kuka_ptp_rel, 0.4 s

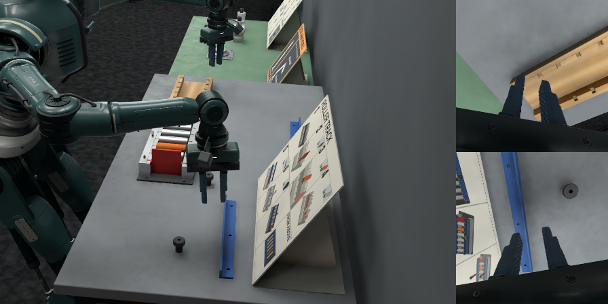R joints 84 54 -81 73 -99 90 -80, 553 -401 119, 7 -6 -100, -98 -16 -6, 29. L joints 88 68 -88 85 89 -89 -26, 476 438 112, 0 0 -100, -69 -73 0, 22. Torso joints 404. Base. Camera 634 -1520 858, -4 87 -49, 100 8 5

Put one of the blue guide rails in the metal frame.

R: PTP_REL {A1 -0.82, A2 -3.49, A3 0.50, A4 -9.21, A5 2.75, A6 1.18, A7 1.67}
R: GRIP(20.4)
L: PTP_REL {A1 -0.34, A2 -0.54, A3 0.28, A4 -8.35, A5 0.04, A6 0.24, A7 -13.17}
SET_torso({t1 1.5})
